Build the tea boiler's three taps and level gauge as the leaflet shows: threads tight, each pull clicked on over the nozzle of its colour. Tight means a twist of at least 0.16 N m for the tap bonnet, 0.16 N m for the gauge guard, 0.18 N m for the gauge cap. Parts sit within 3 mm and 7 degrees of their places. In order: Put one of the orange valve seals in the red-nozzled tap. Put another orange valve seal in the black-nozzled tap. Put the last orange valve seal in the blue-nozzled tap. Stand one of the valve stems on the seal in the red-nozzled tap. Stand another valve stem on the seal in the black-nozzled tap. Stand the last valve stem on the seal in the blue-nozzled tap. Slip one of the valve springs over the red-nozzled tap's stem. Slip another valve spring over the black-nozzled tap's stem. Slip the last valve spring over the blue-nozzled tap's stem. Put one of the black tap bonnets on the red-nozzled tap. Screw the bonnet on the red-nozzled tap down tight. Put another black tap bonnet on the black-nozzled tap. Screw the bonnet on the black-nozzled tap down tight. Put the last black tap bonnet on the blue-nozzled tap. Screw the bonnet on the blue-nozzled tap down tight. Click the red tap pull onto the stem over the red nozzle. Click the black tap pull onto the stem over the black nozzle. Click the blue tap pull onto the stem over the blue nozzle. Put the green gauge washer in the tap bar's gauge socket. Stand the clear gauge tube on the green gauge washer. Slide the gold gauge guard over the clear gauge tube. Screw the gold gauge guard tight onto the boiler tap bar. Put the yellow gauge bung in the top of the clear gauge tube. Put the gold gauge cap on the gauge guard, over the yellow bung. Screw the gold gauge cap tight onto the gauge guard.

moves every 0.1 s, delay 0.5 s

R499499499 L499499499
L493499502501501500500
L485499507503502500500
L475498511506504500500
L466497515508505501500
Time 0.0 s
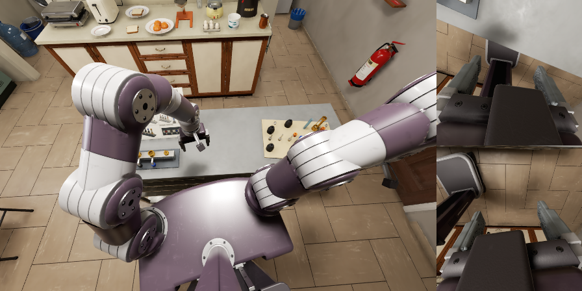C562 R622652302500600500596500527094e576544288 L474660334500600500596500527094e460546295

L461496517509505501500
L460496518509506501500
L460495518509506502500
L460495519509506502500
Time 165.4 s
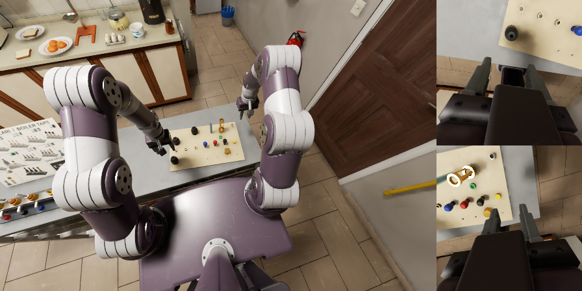C562 R533673384501600500599499515035e534565337 L437675336500600500596500527061e440554306

R490521514501512500500 L499520503
R493528510501507501500 L499519502
R496535505 L499520500
R498537503 L500520498
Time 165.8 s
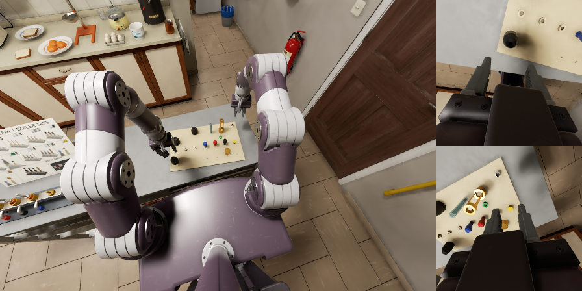C562 R527680393500600500599499489030e531574343 L437684338500600500596500527061e439562311

R499536502501500500500 L500519499
R499529502 L500515499
R499520501 L500510499
R499510500 L500505498
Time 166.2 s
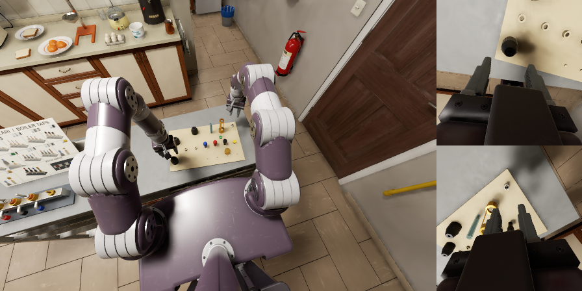C562 R523690400500600499596500472030e528586348 L436693339500600500596500527061e439570316

hold
hold
hold
R500502499 L500503500
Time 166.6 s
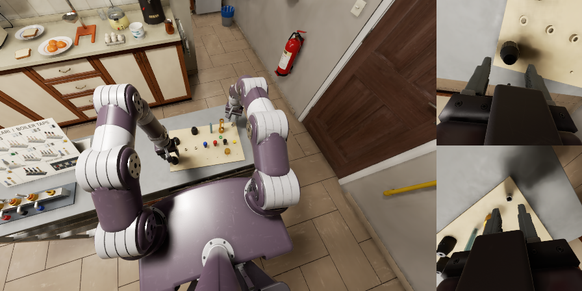C562 R522705401500600499596500472030e528599351 L436701339500600500596500527061e438577319

R500505499 L500508500
R501508499 L500513499
R501510499 L500516499
R501512499 L500517499
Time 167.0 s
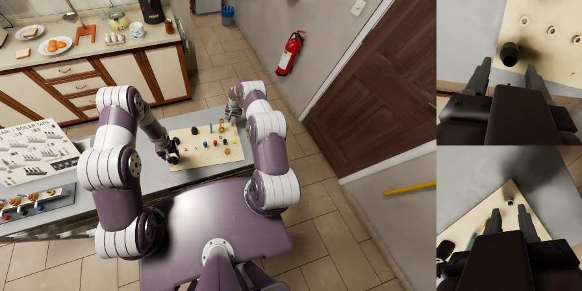C562 R522708401500600500596500472030e528602352 L436703339500600500596500527061e438578320

R500512499 L500517498
R500512498 L500517499
R500511498 L500516499
R501508499 L500513499
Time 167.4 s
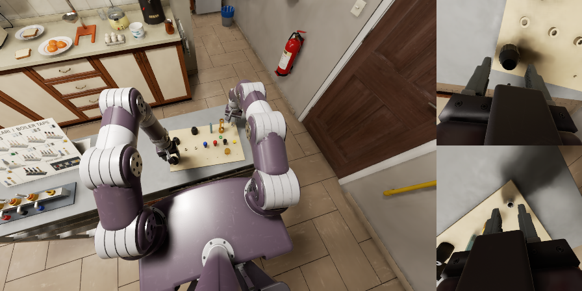C562 R522711401500600500596500472030e528604352 L436707339500600500596500527061e438582321

R501505499 L500509500
R500502499 L500504499
hold
hold
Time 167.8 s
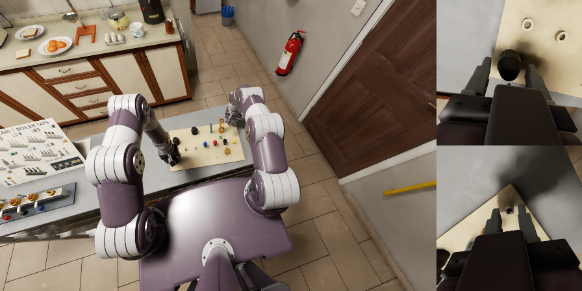C562 R522716401500600500596500472030e528610352 L436715339500600500596500527061e438589323

R500498499500500500497 L500499499500500500497
hold
R500499499500500500497
L500499499500500500497
